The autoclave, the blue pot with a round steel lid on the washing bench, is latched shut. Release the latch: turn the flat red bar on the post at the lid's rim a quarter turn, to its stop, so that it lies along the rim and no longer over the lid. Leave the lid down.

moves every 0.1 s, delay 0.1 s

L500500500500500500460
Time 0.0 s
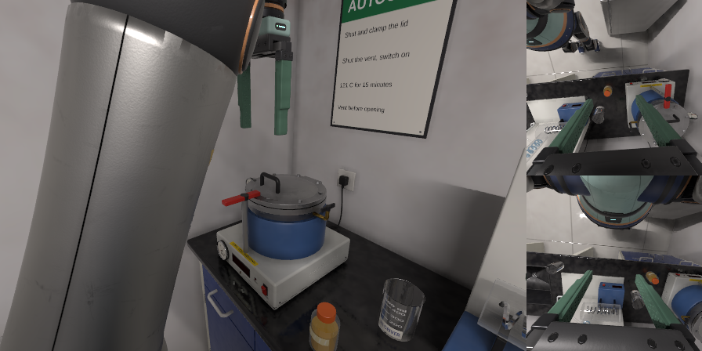C519 R545529273499600499439500579080e569502215 L497518353500600501439499579080e487493291

L498503503500500500460
L496507509501500500460e506503504
L491513519e506504509
L487519528502500500500e501503514
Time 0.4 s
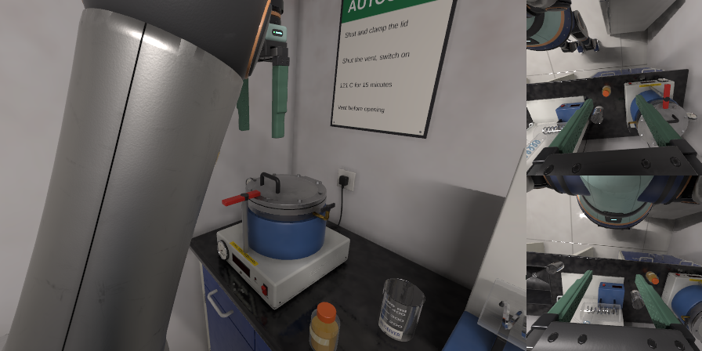C519 R545529273499600499438500579080e569502215 L496521357500600502439498579072e489494293

L484524535502500500460e496503518
L481527538503500500460e494504521
L481528540503500499460e493505524
L481529540503500499460e493507526
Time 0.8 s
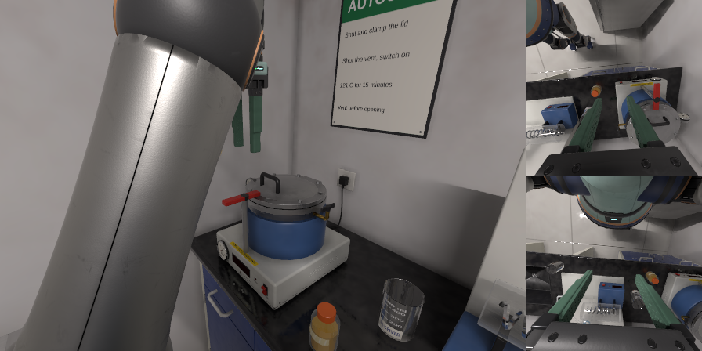C519 R545529273499600499439500579080e569502215 L488532372501600505439496579036e486496302

L481529541504500500464e492509527
L481528541504500500500e491511528
L481528540503500500500e490512530
L481528539503500500500e489514530
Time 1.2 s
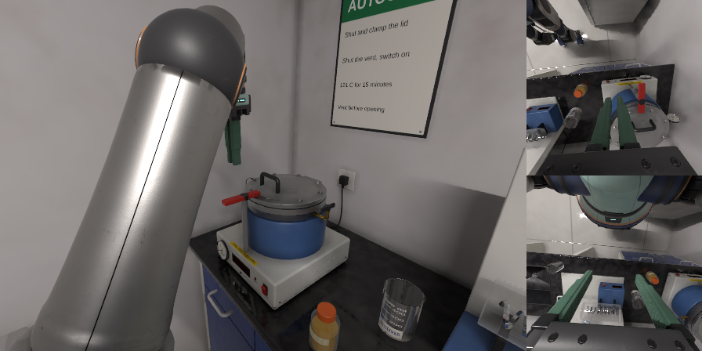C519 R545529273499600499438500579080e569502215 L480544390501600509439494579000e482501315

L481528540503500500500e488517531
L481528540504500500500e487520532
L482527540504500500500
L482527538503500500500
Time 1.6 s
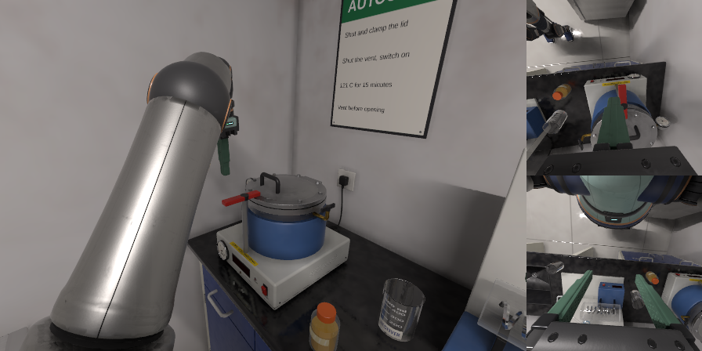C519 R545529273499600499439500579080e569502215 L472556407502599514439490578000e477510329

L484523534503500499500
L486521530
L490515522502500500500
L494510515
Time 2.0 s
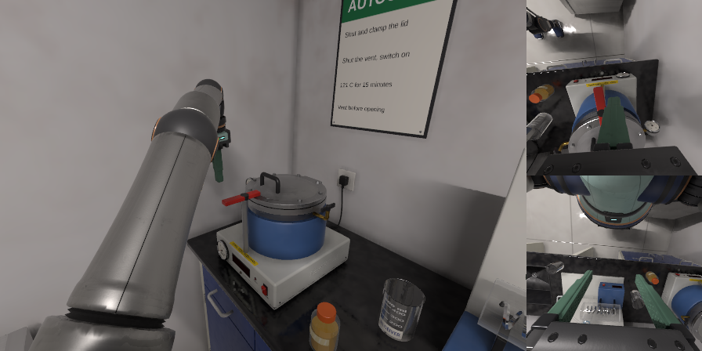C519 R545529273499600499439500579080e569502215 L466565420502599516439489578000e470523341

L497504508
L498502503501500500500
hold
hold
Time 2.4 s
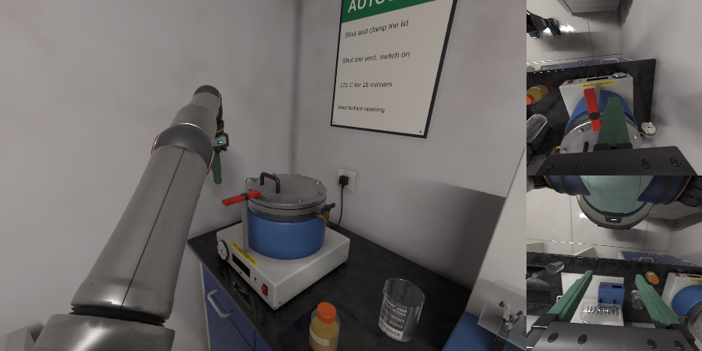C519 R545529273499600499439500579080e569502215 L465566422502598517439488578000e469526343

L501501500
L501506500
L502511500
L503517500
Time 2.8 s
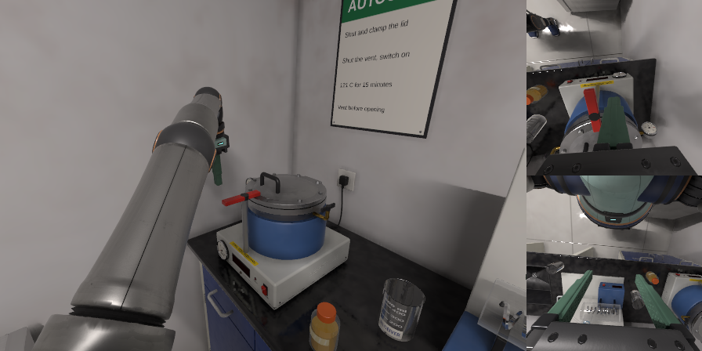C519 R545529273499600499439500579080e569502215 L465569422502598517439488578000e470524342

L504522499
L504524498
L505522496e507493495
L506515494
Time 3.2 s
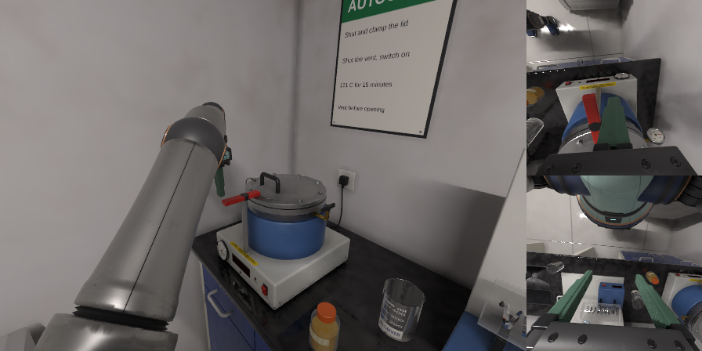C519 R545529273499600499439500579080e569502215 L467578421502598517439488578000e473523340

L508509491
L507504488
L507501487
L508499485
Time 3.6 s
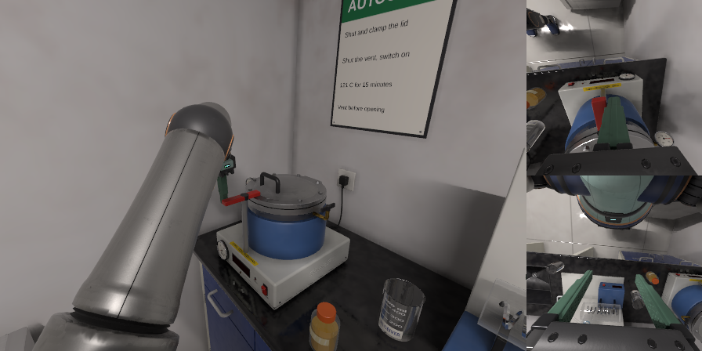C519 R545529273499600499439500579080e569502215 L470581417502598518439487578000e478517335

L510499483
L514499482
L517499483
L519499486
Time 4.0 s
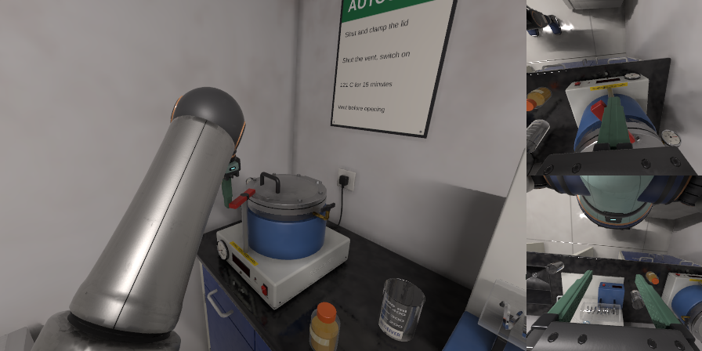C520 R545529273500600499439500579080e569502215 L475581410502598518439487578000e483512329

L521500489e509495491
L523500493
L523500497
L521499500499500499500
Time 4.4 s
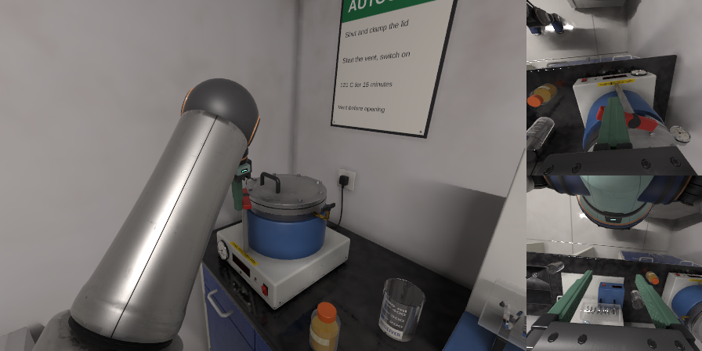C519 R545529273500600499439500579080e569502215 L483581408501598518439487578000e487511327

L518500502
L515500504
L512499504
L509499504
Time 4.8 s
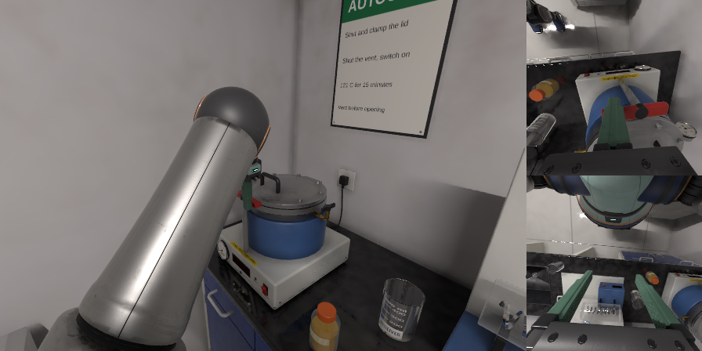C519 R545529273500600499439500579080e569502215 L488581409501599517438487578000e489513328

hold
L504499501
L499499497
L494498493
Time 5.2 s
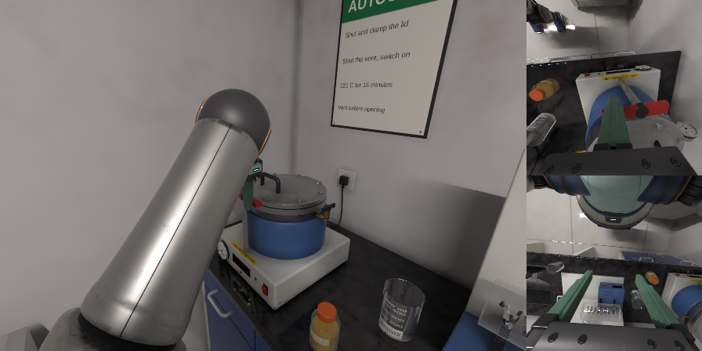C520 R545529273499600499439500579080e569502215 L488581408502599517439488578000e489513327

L489497491
L492497495
hold
hold
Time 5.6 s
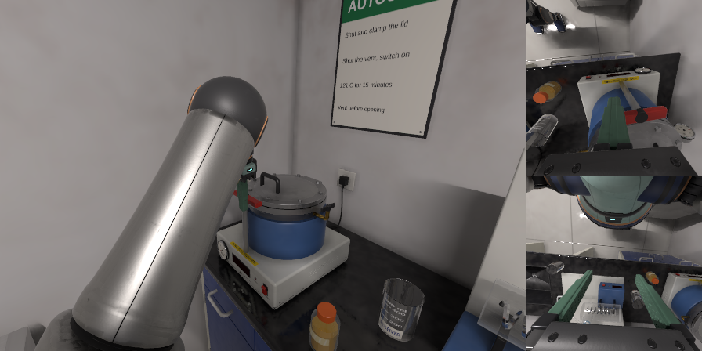C519 R545529273499600499439500579080e569502215 L485580406502598517439488578000e488511326

hold
L494496495500500500540
L488490490500500500540e493488490
L483480485500500500540e490483485
